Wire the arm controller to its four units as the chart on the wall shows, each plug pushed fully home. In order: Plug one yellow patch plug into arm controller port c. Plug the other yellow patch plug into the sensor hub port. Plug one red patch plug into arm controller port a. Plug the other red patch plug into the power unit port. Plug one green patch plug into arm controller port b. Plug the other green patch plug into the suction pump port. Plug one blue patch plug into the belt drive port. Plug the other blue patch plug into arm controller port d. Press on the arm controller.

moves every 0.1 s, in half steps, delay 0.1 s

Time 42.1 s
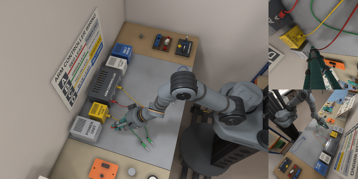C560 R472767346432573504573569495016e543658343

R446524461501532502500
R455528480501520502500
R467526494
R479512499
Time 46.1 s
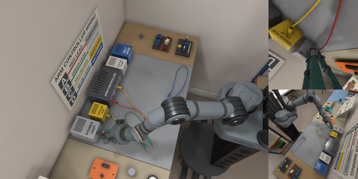C560 R455774338435572523568569476026e537672328

R527470491500496500500
R534468488500480500500
R537474491499466498500
R533484494500458497500
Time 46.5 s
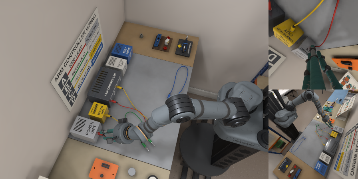C560 R460769336433572518569569481026e541666328

R531492493499454496500
R529496495497450497500
R532496495497448497500
R535498495499446496500
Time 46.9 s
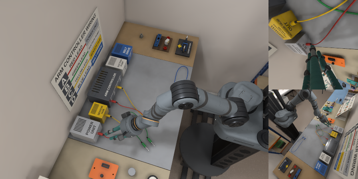C560 R468766335432573496573568506026e543659339

R536498497499444496500
R534500498497444497500
R536502500497444497500
R538502500499444496500
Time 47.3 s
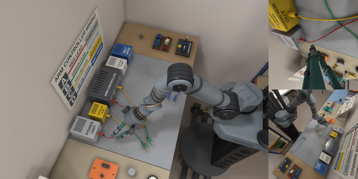C560 R475766335440575471566567535026e540655355

R540500501499446496500
R538502503500446497500
R537504504500444497500
R537504504499444498500
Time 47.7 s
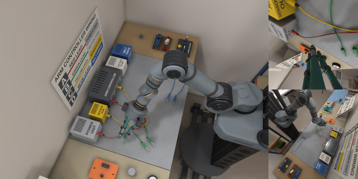C560 R483766335458576451548565559026e537655368

R538504505500446497500
R541504506502446499500
R538504505502446499500
R538506505502446499500
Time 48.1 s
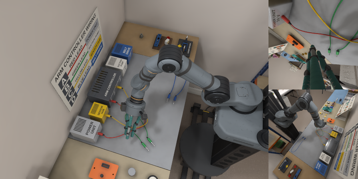C560 R492766336482577439521563574026e534658377

R536506507503446500500
R538508508503448500500
R539508507502448499500
R536510507501448502500
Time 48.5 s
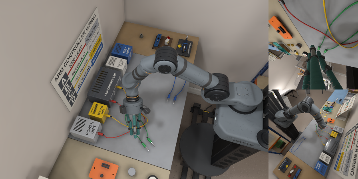C560 R500768338508579439489562578026e530664379

R535512508501448502500
R533514506503452500500
R532518508503458500500
R527524504500470500500
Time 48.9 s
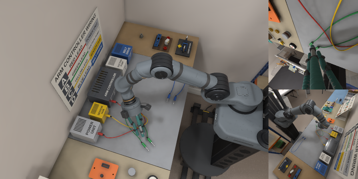C560 R508770340530580448460560569026e527670376

R518528503500484500500
R510522502500494500500
hold
R500502500501500502500
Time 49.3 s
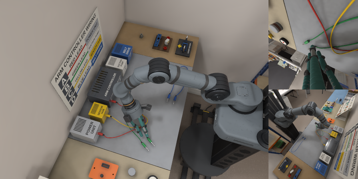C560 R512776341538580453450560562026e524674374

R500500500
hold
hold
hold
R514510489488500492500
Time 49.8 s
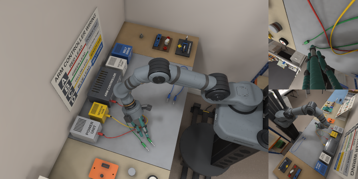C560 R512776340538580454449560562026e525674374

R526520479480500485500
R523526481486500488500
R514524486
R507516489
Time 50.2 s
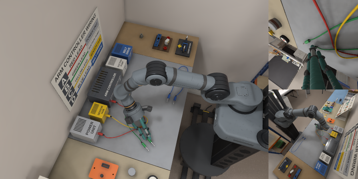C560 R516780337544572447454569556026e522681375

R502510496501500502482
R500508500
R500504500500500500500
hold
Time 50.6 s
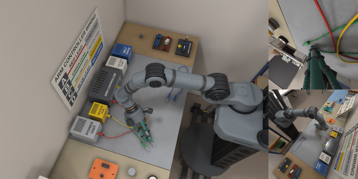C560 R517782336544573447454569556018e522683374

hold
hold
hold
hold
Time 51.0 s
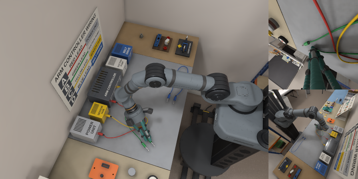C560 R517783336544572447454569556016e522683374

hold
hold
hold
R500480500
R498460504500504500500
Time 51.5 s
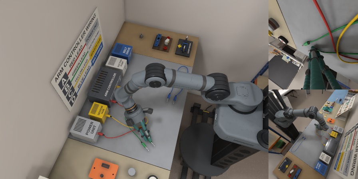C560 R517782336544572447454569556016e522683374

R496452514500520500500
R490456523499536498500
R485466533499546498500
R482476538499550498500
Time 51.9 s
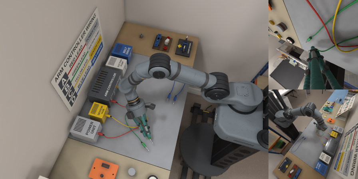C560 R515772340532573439465569564016e525673379

R479482538499552498500
R479486538500552500500
R479490540500552500500
R480492542500552500500
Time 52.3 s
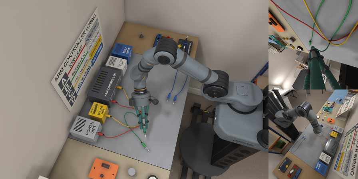C560 R511769348506572431493569572016e532664391

R480492545500552500500
R480494545500552500500
R480496545500552500500
R478498543500552500500
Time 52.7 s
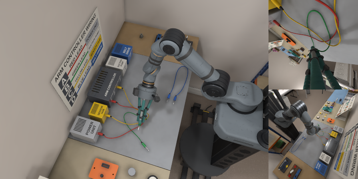C560 R507767357481572433519569570016e539659399

R480498545500552500500
R478498546502552499500e523488500
R479496548502552499500e523490494
R480498545500552500500e521492488
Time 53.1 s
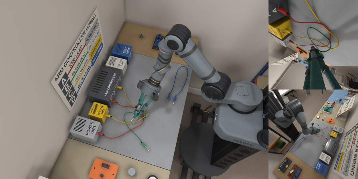C560 R501767368454572448548569554016e544656402

R479498548500554500500
R479500548502554499500
R479502548502552499500
R479502548502552499500e509502460
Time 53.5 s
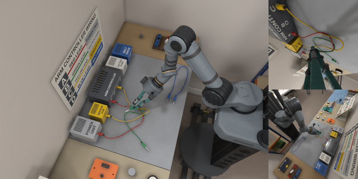C560 R497767379438572470566569531016e548654399

R479504548503554500500e510504446
R478504546503554500500e505506439
R477506544500554500500e497508438
R475510546500552500500
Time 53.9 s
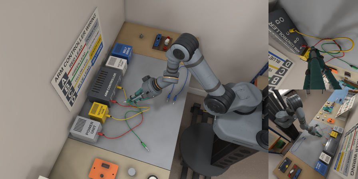C560 R492768389431572497572569502016e549655389

R474518541503548500500
R472522535503540500500
R472522525502524499500
R474522516502510499500
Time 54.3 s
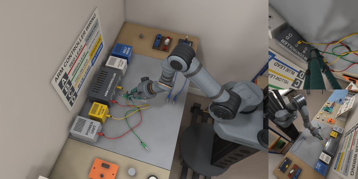C560 R487772398434573519570569479016e546659379

R482514507
hold
hold
hold
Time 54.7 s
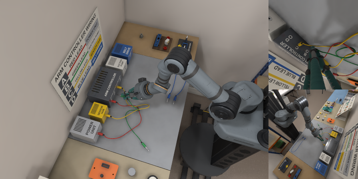C560 R484774399435573521569569478016e543663378

hold
hold
hold
hold
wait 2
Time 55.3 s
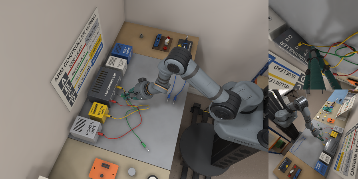C560 R484774399435573521569569478016e543663378

hold
hold
R495500504e504502499
R489500506e505504496
R487498506e502502499
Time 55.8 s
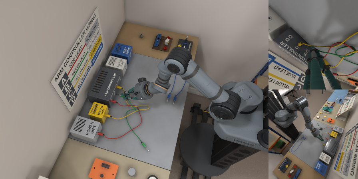C560 R484774399435573521569569478016e543663378

R485498504
R482502507
R478498508
R478498508
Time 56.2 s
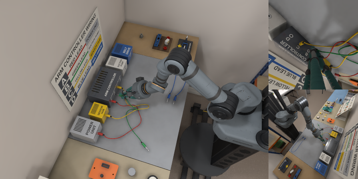C560 R480774400435573521569569478016e543663378

R478498508
R473498509
R471498508
R468496511
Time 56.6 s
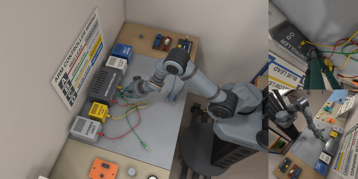C560 R477774401436573521570568478016e541664378

R462496513501500504500
hold
hold
R493496503
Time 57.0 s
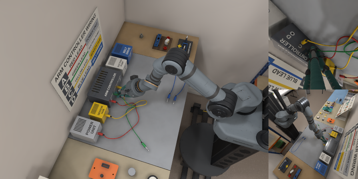C560 R474774402437575520571566476016e540664378

R503498500
R504500499
hold
hold
